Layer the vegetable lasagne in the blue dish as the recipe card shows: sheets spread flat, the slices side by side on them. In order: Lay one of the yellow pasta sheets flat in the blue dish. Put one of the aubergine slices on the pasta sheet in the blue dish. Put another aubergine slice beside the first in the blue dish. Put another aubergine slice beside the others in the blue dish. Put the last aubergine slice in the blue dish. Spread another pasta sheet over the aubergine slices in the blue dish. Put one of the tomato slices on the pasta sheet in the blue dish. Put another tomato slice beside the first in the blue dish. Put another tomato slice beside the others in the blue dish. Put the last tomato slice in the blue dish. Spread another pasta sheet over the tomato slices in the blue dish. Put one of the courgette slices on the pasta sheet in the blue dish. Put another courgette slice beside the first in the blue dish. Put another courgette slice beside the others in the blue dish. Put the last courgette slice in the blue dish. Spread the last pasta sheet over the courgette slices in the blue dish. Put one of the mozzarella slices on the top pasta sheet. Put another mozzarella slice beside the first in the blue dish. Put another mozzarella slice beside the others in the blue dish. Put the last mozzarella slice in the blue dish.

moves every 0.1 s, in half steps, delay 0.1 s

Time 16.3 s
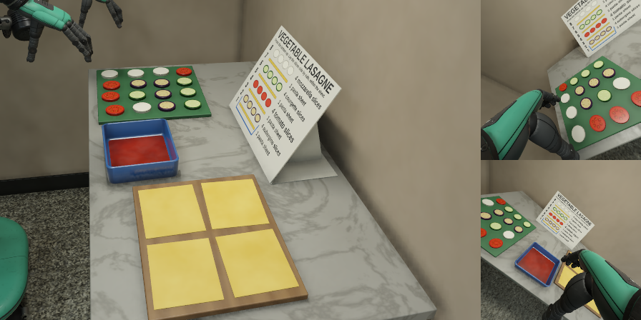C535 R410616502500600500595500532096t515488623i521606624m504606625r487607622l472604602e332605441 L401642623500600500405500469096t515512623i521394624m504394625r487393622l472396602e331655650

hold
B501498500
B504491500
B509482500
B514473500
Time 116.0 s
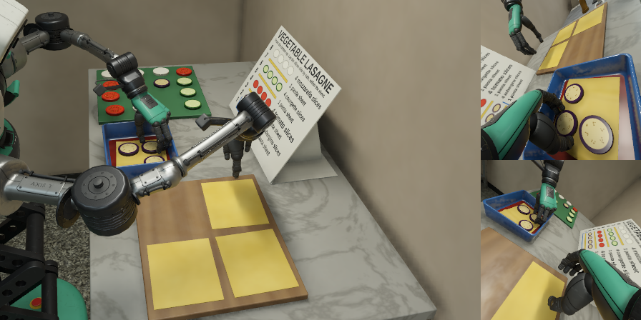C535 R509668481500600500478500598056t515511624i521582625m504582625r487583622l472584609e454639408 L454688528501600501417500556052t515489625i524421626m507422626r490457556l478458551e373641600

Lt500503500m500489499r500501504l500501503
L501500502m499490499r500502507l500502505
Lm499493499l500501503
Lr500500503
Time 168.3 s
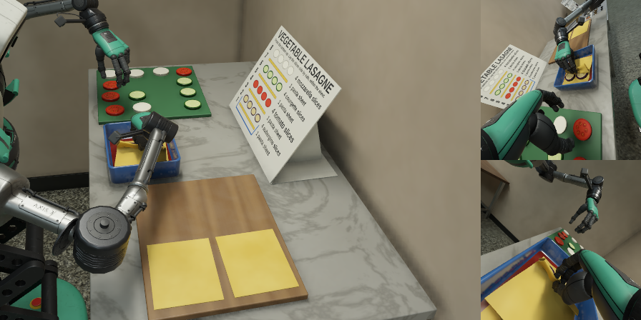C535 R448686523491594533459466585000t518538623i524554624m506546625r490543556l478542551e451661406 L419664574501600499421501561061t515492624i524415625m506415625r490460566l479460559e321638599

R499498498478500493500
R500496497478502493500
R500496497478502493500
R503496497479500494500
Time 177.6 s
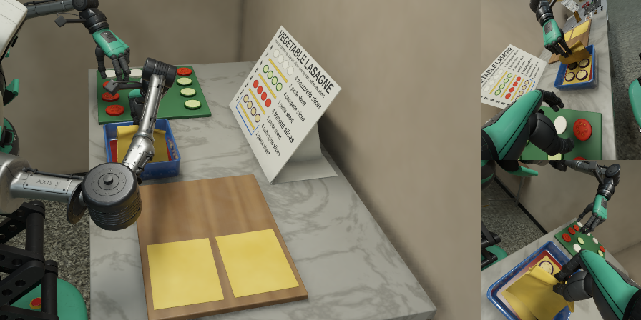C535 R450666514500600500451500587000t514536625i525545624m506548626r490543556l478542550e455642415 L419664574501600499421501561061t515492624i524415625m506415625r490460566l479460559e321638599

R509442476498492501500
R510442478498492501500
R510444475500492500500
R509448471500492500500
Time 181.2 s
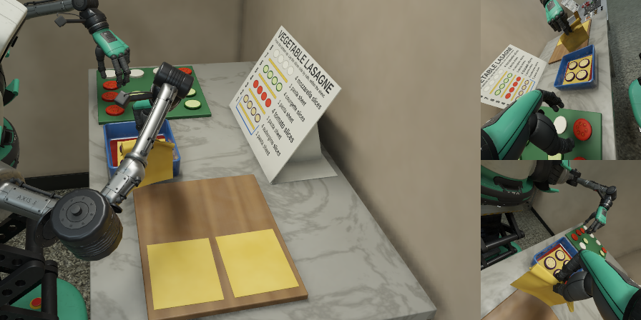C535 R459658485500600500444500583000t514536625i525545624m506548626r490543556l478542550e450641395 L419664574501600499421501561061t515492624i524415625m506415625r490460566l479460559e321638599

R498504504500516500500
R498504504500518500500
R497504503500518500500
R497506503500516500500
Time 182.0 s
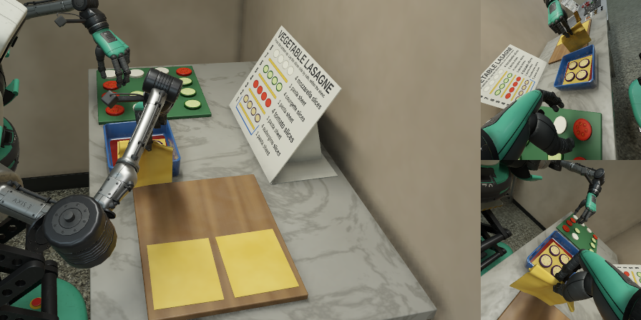C535 R458661487500600500463500593000t514536625i525545624m506548626r490543556l478542550e448642391 L419664574501600499421501561061t515492624i524415625m506415625r490460566l479460559e321638599

R492520533500510500500
R489522539502506499500
R487522540
R488522537506502500500e507504518
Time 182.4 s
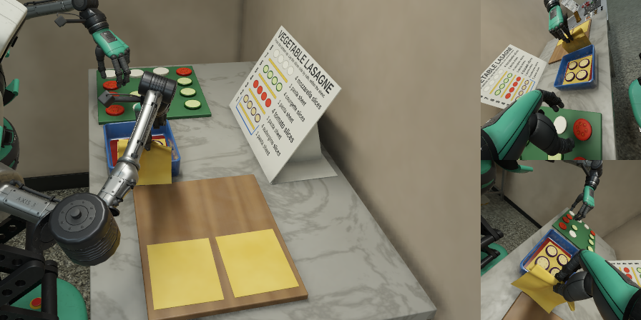C535 R456665495500600500469500595000t514536625i525545624m506548626r490543556l478542550e450643395 L419664574501600499421501561061t515492624i524415625m506415625r490460566l479460559e321638599

R489524536507502502500
R488524537510500502500
R487526540511500504500
R489524539512500505500
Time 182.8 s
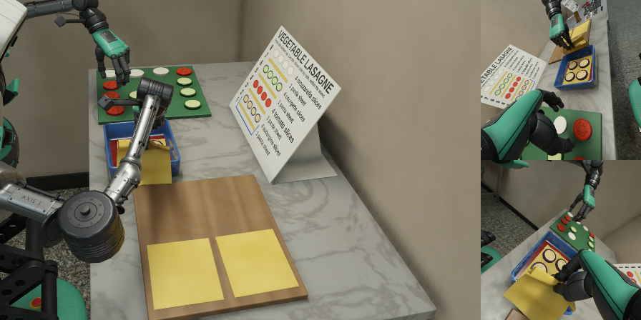C535 R454670502499600505470495595000t514536625i525545624m506548626r490543556l478542550e451645398 L419664574501600499421501561061t515492624i524415625m506415625r490460566l479460559e321638599

R489522536514500504500
R489520533515500502500
R489518530517500504500
R491518529517500504500
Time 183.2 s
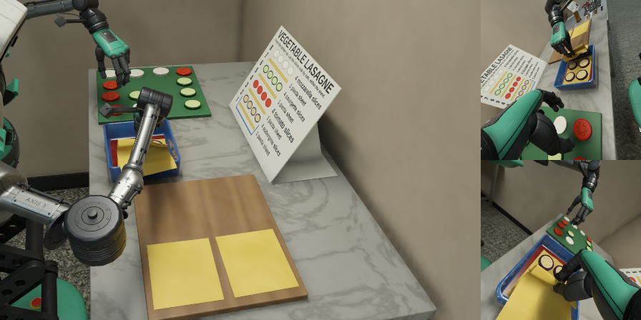C535 R451675510495599516470484594000t514536625i525545624m506548626r490543556l478542550e451650400 L419664574501600499421501561061t515492624i524415625m506415625r490460566l479460559e321638599

R492520528517500504500
R494520527517500504500
R494518524517500507500
R494516524518500505500e496520498
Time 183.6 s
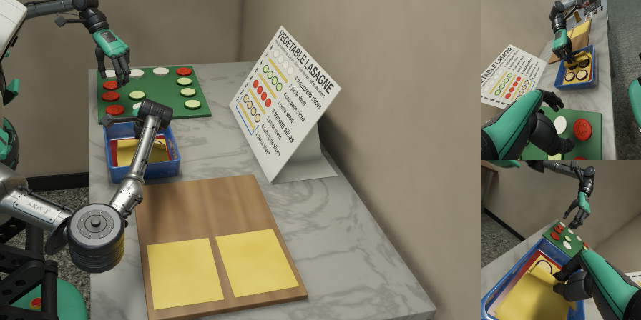C535 R450678516493596525470474592000t514536625i525545624m506549626r490543556l478542550e451655401 L419664574501600499421501561061t515492624i524415625m506415625r490460566l479460559e321638599

R493516522517500504500e496520498
R493514517514502504500
R492510512511500504500
R495508510510500502500
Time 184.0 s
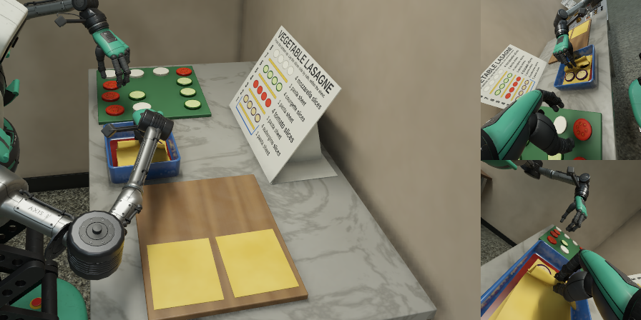C535 R449681520490593535472463589000t514536625i525545624m506549626r490543556l478542550e450659401 L419664574501600499421501561061t515492624i524415625m506415625r490460566l479460559e321638599

R497506508507500502500
hold
hold
hold
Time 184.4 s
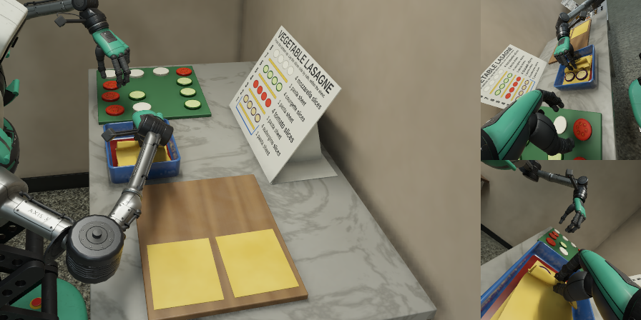C535 R448682521488592539472460587000t514536625i525545624m506549626r490543556l478542550e449661401 L419664574501600499421501561061t515492624i524415625m506415625r490460566l479460559e321638599

R500502500501502502500
R498504501
R497510500503504503500
R496514501504506505500
R497514497497508503500
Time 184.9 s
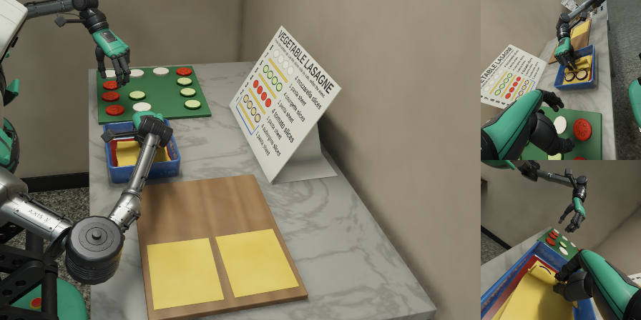C535 R448683522488591540474459587000t514536625i525545624m506549626r490543556l478542550e449662401 L419664574501600499421501561061t515492624i524415625m506415625r490460566l479460559e321638599

R500510497490506501500
R502504496485504498500
R502504496485504498500
R500500494485504495500
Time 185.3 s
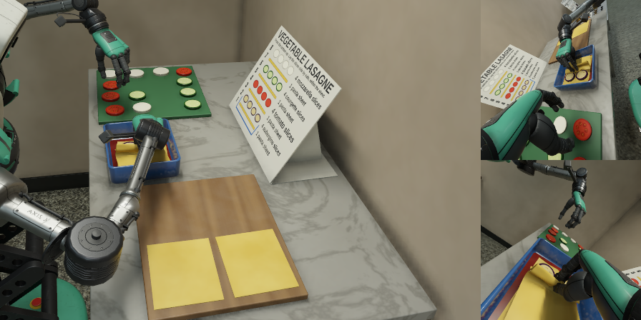C535 R448686521489593536478463590000t514536625i525545624m506549626r490543556l478542550e449661401 L419664574501600499421501561061t515492624i524415625m506415625r490460566l479460559e321638599

R500500494485502495500
R499500496483500496500
R502500499483500496500
R500500500485502495500
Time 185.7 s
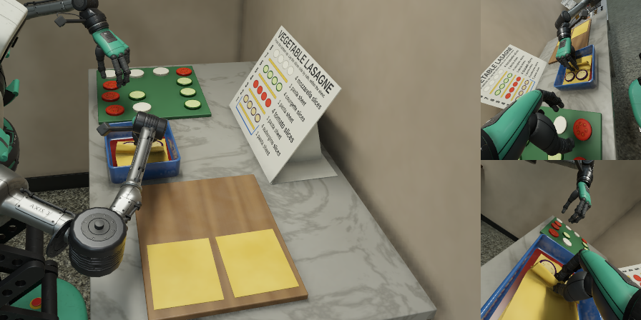C535 R448686520492596525479473594000t514536625i525545624m506549626r490543556l478542550e451657403 L419664574501600499421501561061t515492624i524415625m506415625r490460566l479460559e321638599

R501500502485502495500
R500500500485500495500
R500500500485500495500
R498502501485500495500e508476522
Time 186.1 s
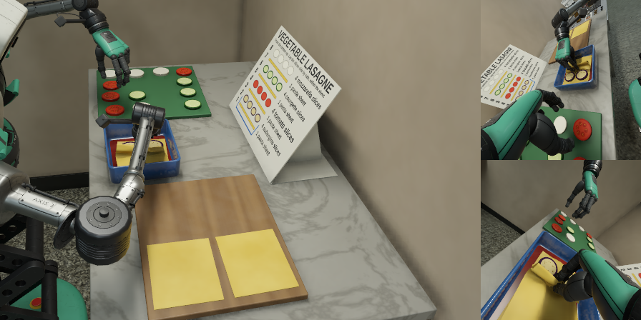C535 R449686519495599515479485596000t514536625i525545624m506548626r490543556l478542550e452654406 L419664574501600499421501561061t515492624i524415625m506415625r490460566l479460559e321638599

R498502501483500496500
R498500501486500496500
R498502501489500496500
R500500500492500497500
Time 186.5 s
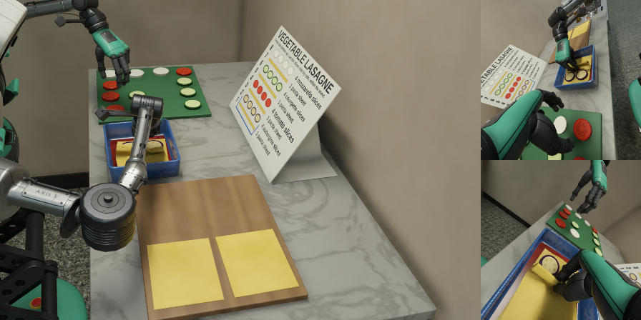C535 R448687519498600504478496598000t514536625i525545624m506548626r490543556l478542550e454650411 L419664574501600499421501561061t515492624i524415625m506415625r490460566l479460559e321638599

R500500500493500498500
hold
hold
hold
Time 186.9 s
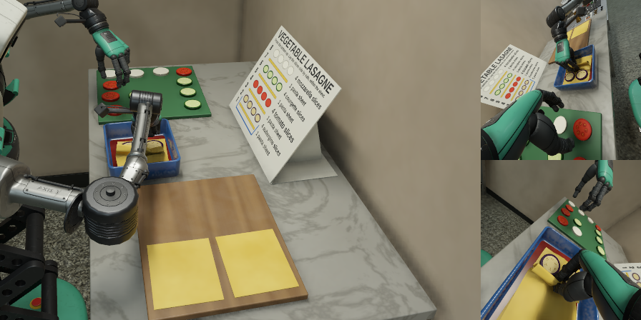C535 R449687519500600500478500598000t514536625i525545624m506548626r490543556l478542550e455649413 L419664574501600499421501561061t515492624i524415625m506415625r490460566l479460559e321638599

R500498500503500500500
R499496498506500500500
R499494498510500502500
R500492497512500505500
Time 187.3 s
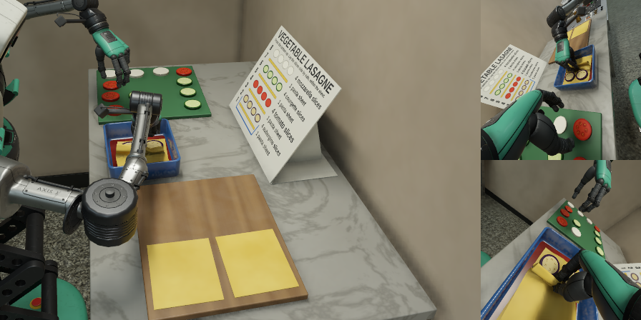C535 R448686519500600502478498598000t514536625i525545624m506548626r490543556l478542550e454649412 L419664574501600499421501561061t515492624i524415625m506415625r490460566l479460559e321638599

R500492497517500507500
R502490496519500507500
R500490497521500506500
R500490500521500506500
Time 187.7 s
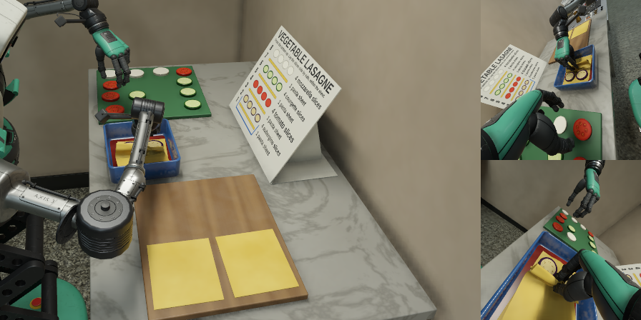C535 R449685519496599514479486597000t514536625i525545624m506548626r490543556l478542550e453652407 L419664574501600499421501561061t515492624i524415625m506415625r490460566l479460559e321638599

R497492505521500506500
R498494513521500506500
R495498518521500506500
R495500518519500507500
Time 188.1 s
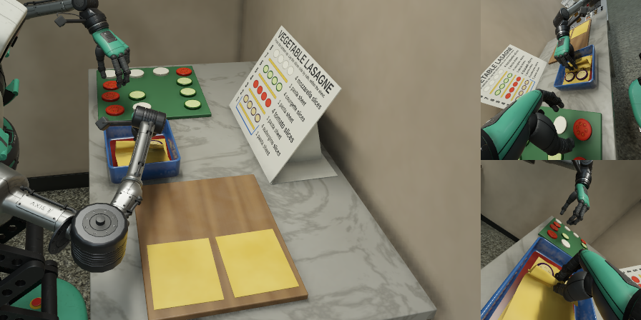C535 R448683522491595530480469593000t514536625i525545624m506548626r490543556l478542550e451658403 L419664574501600499421501561061t515492624i524415625m506415625r490460566l479460559e321638599

R495510512
R497518508
R498516504493500498500
R501508502485500495500e512478516
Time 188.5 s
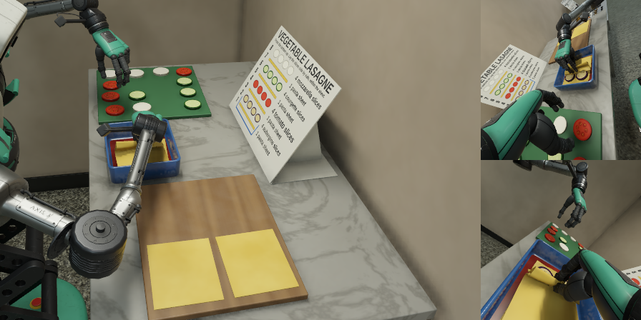C535 R447685524490593534480464591000t514536625i525545624m506548626r490543556l478542550e450660403 L419664574501600499421501561061t515492624i524415625m506415625r490460566l479460559e321638599

R502502499479500494500
R502502499478500493500
R499500498478500493500
R499500498479500494500
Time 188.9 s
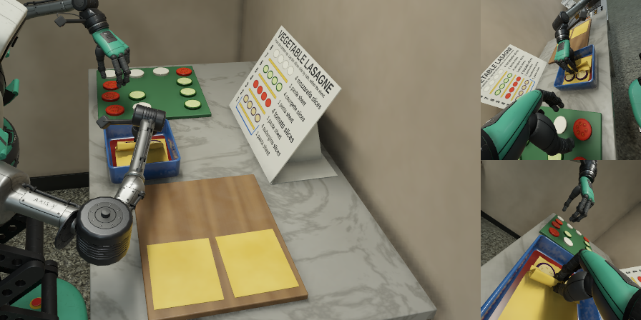C535 R448686523494598521479478595000t514536625i525545624m506548626r490543556l478542550e452656407 L419664574501600499421501561061t515492624i524415625m506415625r490460566l479460559e321638599

R500502497482500495500
R502502499485500495500
R500500500489500496500
R500500500493500498500
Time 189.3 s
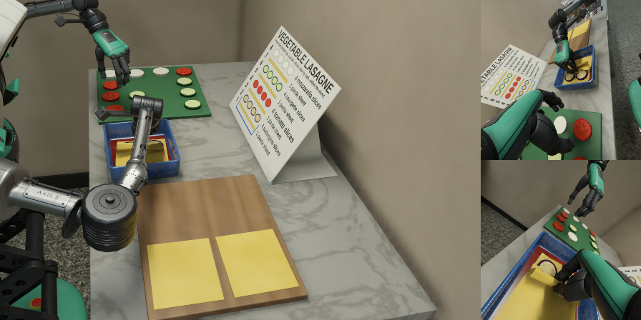C535 R448686523497600509478491597000t514536625i525545624m506548626r490543556l478542550e454652412 L419664574501600499421501561061t515492624i524415625m506415625r490460566l479460559e321638599

R500500500496500498500
hold
hold
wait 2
R500500500496500498500
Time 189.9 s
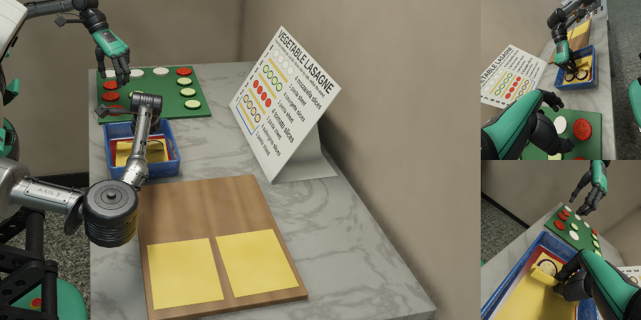C535 R448686523498600506478493597000t514536625i525545624m506548626r490543556l478542550e454651413 L419664574501600499421501561061t515492624i524415625m506415625r490460566l479460559e321638599

R500502500493498498500
R498502501490498498500
R498502501490498498500
R497502500493498498500
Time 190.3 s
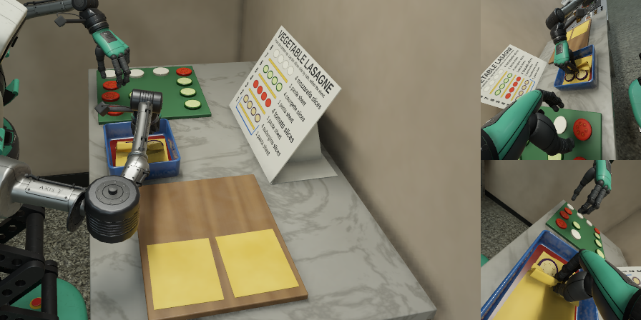C535 R448687523499600502477498597000t514536625i525545624m506548626r490543556l478542550e455650415 L419664574501600499421501561061t515492624i524415625m506415625r490460566l479460559e321638599

hold
hold
hold
Rt504529488i496494498m499488493
Rt498492499i501505502m499506500
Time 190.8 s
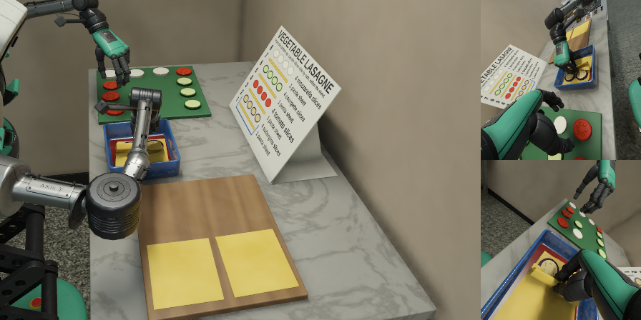C535 R447687522500600500477500597000t514536625i525545624m506548626r490543556l478542550e455649416 L419664574501600499421501561061t515492624i524415625m506415625r490460566l479460559e321638599

Rt497485501i501505502
Rt498483501i500505502m500506500
Rt497481500i500505502m500506500
Rt498484499i500506502m500506500
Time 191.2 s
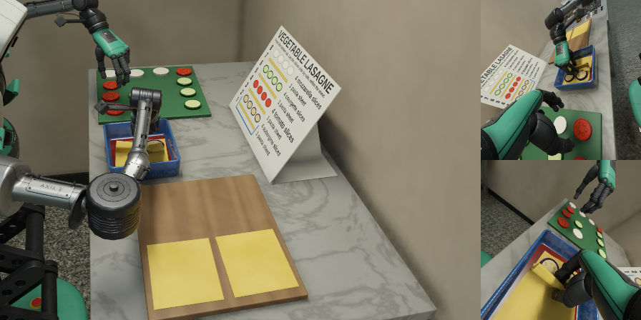C535 R447687522500600499477500597015t511522626i525550626m505553625r490543556l478542550e455649416 L419664574501600499421501561061t515492624i524415625m506415625r490460566l479460559e321638599

Rt498487498i499506501m500506499
Rt499493499m500506500
Ri499506501m500506499
Rt500500499i499506501m499507501
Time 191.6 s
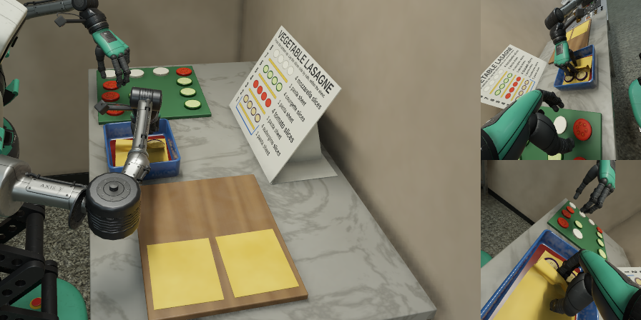C535 R447687522500600499477500597035t509507624i523554626m505561624r490543556l478542550e455649416 L419664574501600499421501561061t515492624i524415625m506415625r490460566l479460559e321638599

Ri498506501m499508501
Rt500501500i498506501m500508501
Ri498506500m500508500
Ri497506500m500508500
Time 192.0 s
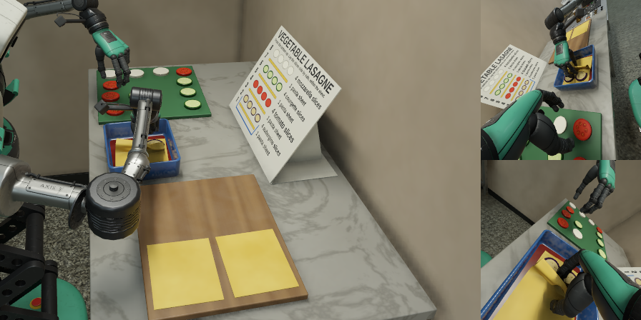C535 R447687522500600500477500597042t509508624i521560627m504570625r490543556l478542550e455649416 L419664574501600499421501561061t515492624i524415625m506415625r490460566l479460559e321638599

Ri497505500m500509500
Ri497505500m500509501
Ri499505500m500509500
Ri502505500
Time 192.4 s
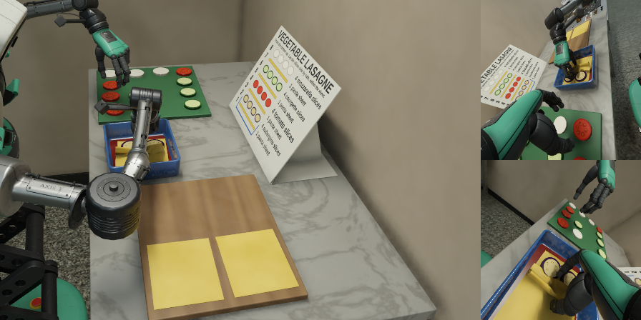C535 R447687522500600500477500597050t509508624i518565626m504582626r490543556l478542550e455649416 L419664574501600499421501561061t515492624i524415625m506415625r490460566l479460559e321638599

Ri503505500
Ri504505500
Ri504505500
Ri503505499
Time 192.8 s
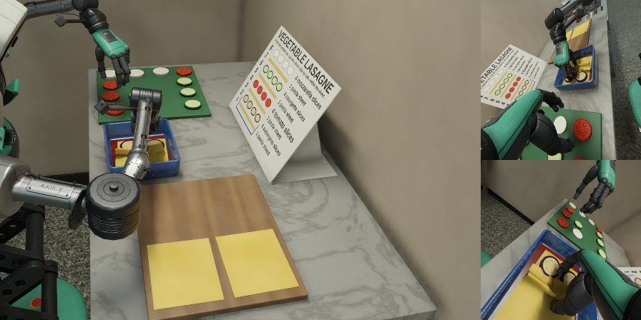C535 R447687522500600500477500597055t509508624i521570626m504586625r490543556l478542550e455649416 L419664574501600499421501561061t515492624i524415625m506415625r490460566l479460559e321638599

R500500500i501505499
Ri498506499
Ri496509500
Ri498511500
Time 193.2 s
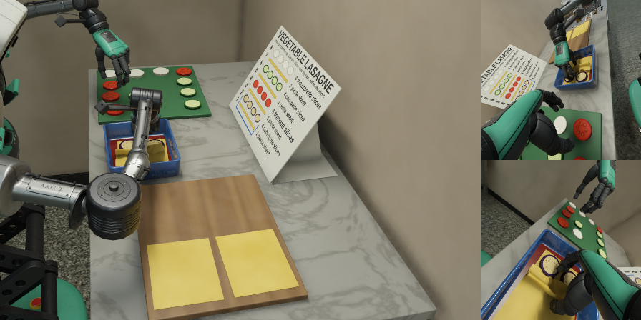C535 R447687522500600499477500597058t509508624i522576625m504586625r490543556l478542550e455649416 L419664574501600499421501561061t515492624i524415625m506415625r490460566l479460559e321638599

hold
Ri501504500
hold
hold
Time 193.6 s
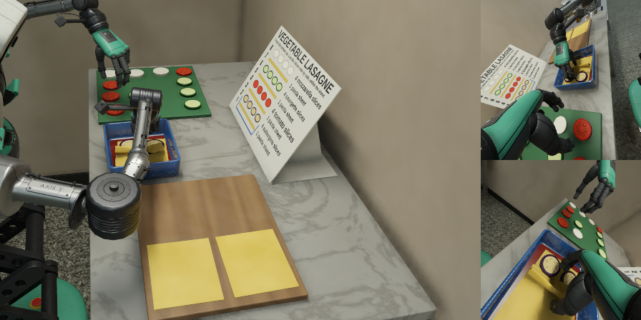C535 R447687522500600499477500597063t509508624i521586625m504586625r490543556l478542550e455649416 L419664574501600499421501561061t515492624i524415625m506415625r490460566l479460559e321638599

hold
hold
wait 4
R500498497t506500500i503499500m502499500r500498507l501498507
R500496497t506504500i503495500m502495500r500497510l501497509
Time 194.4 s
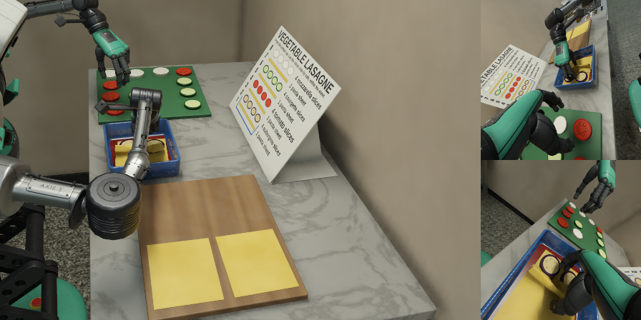C535 R447687522500600499477500597063t509508624i521586625m504586625r490543556l478541551e455649416 L419664574501600499421501561061t515492624i524415625m506415625r490460566l479460559e321638599

R502496493t505504500r500498509
R502498490t502505500i500495500m501495500
R502500487t501505500i500495500m500495500
R502500487t500505500i500495500m500495500
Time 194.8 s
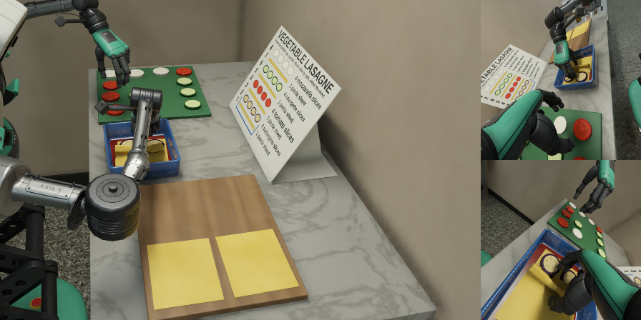C535 R448687521500600499477500597053t515512624i524580625m506580625r490540566l479539559e455649415 L419664574501600499421501561061t515492624i524415625m506415625r490460566l479460559e321638599

R504498489t500504500i500495500m500495500
R502498490t500504500i500495500m500495500
Rt500504500i500495500m500495500
R502500499t500504500i500495500m500495500
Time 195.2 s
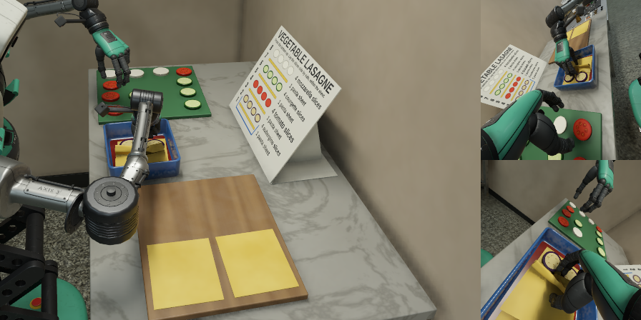C535 R448686519500600500477500597042t515517624i524574625m506575625r490540566l479539559e455649413 L419664574501600499421501561061t515492624i524415625m506415625r490460566l479460559e321638599

Rt500504500i500495500m500495500
Rt500504500i500495500m500495500
Rt500504500i500495500m500495500
Rt500504500i500495500m500495500
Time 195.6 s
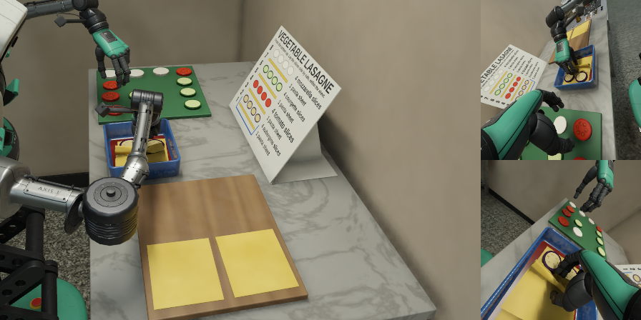C535 R449686519500600499477500597031t515522624i524568625m506568625r490540566l479539559e455649413 L419664574501600499421501561061t515492624i524415625m506415625r490460566l479460559e321638599

Rt500504500i500495500m500495500
Rt500504500i500495500m500495500
Rt500504500i500495500m500495500
Rt500505500i500495500m500495500
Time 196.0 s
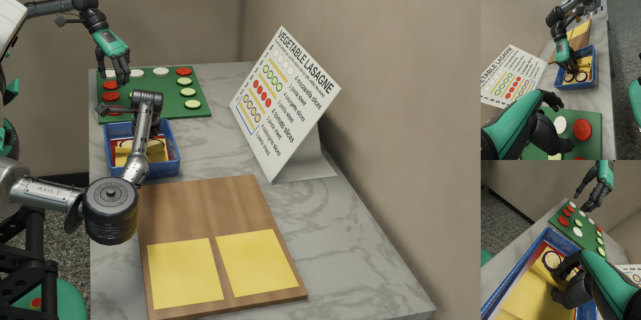C535 R449686519500600499477500597021t515526624i524562625m506562625r490540566l479539559e455649413 L419664574501600499421501561061t515492624i524415625m506415625r490460566l479460559e321638599

Rt500505500i500495500m500494500
Rt500505500i500494500m500494500
Rt500505500i500494500m500494500
Rt500505500i500494500m500494500
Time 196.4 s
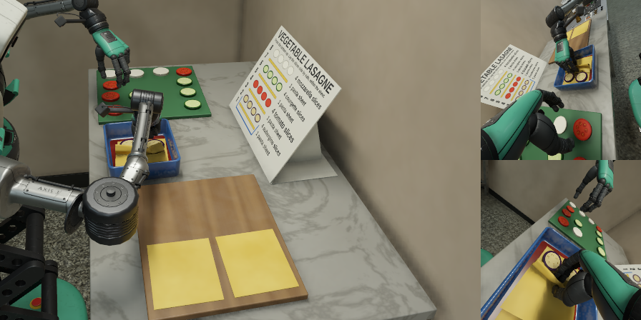C535 R449686519500600499477500597007t515533624i524555626m506555626r490540566l479539559e455649413 L419664574501600499421501561061t515492624i524415625m506415625r490460566l479460559e321638599

Rt500505500i500494499m500494499
Rt500505500i499494498m500494499
Rt500507500
Rt500504499i499499500m500498499
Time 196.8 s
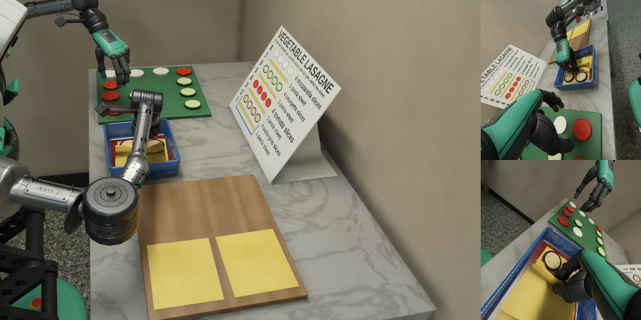C535 R449686519500600499477500597000t515535625i525549625m507550626r490540566l479539559e455649413 L419664574501600499421501561061t515492624i524415625m506415625r490460566l479460559e321638599

Rt501513496i498494498m499493496r500500499l500501499
Rt502522492i496490496m498488494r500500497l500500498
Rt503528488i496487494m498486492l501500497
Rt503528489r500500497l501500497
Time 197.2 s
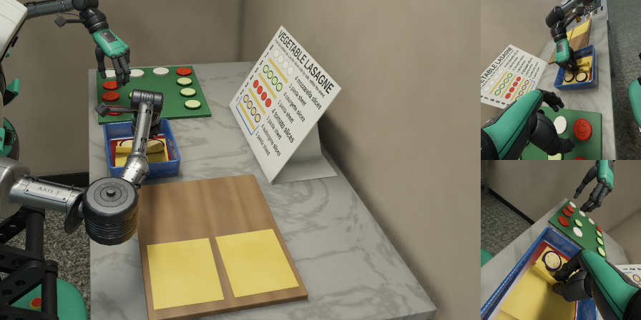C535 R449686519500600499477500597000t515536625i523548625m505549626r490540564l479539558e455649413 L419664574501600499421501561061t515492624i524415625m506415625r490460566l479460559e321638599

Rr500500497
Ri494491496r500500497l500500498
Rr500500497l500500498
Rr500500497l500500498
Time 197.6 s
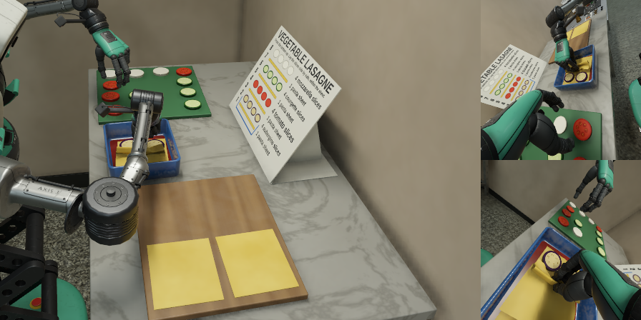C535 R449686519500600499477500597000t514537625i525547625m505549626r490540561l479539555e455649413 L419664574501600499421501561061t515492624i524415625m506415625r490460566l479460559e321638599

Ri497489495r500501497l500501498
Rl500501498
hold
Rr500501499l500501499
